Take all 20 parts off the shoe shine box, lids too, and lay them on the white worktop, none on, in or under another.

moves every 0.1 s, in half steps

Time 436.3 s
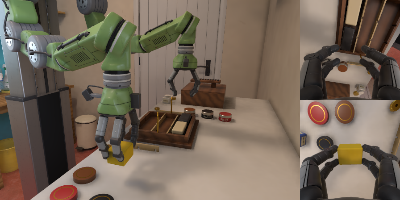C516 R481563361500600500531500595052t519467646i518534646m482534646r482467646e422508412 L532549450500600500402500518048t518532647i518468647m482468647r482532647e472502497

R497566488 L511544478499526498500
R498556501 L506556489499518498500
R496540506 L499558498497510499500
R496520506 L495550504497506499500
L495538504499506498500
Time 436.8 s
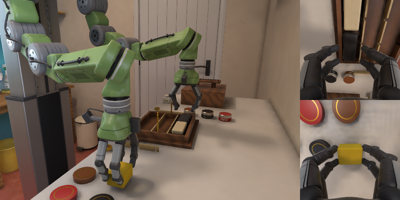C516 R480574360500600499531501595052t519467646i518534646m482534646r482467646e422513412 L533563448500600500405500531048t518532647i518468647m482468647r482532647e473507496

R499498503 L496520502
hold
hold
hold
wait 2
L498498505
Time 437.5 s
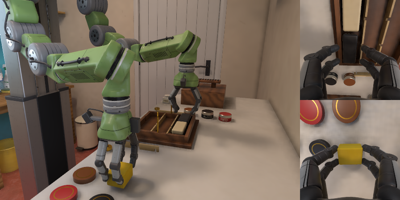C516 R480574360500600499531501595052t519467646i518534646m482534646r482467646e422513412 L533565447501600500405500532048t518532647i518468647m482468647r482532647e472508496

R498496505 L499498507
hold
R500498504
hold
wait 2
R497498503
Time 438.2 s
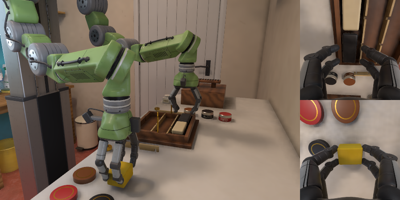C516 R480574361500600499531501595052t519467646i518534646m482534646r482467646e422513412 L533565448500600500405500532048t518532647i518468647m482468647r482532647e472508496

R497500503
R497502503
R497504503
hold
R497502503
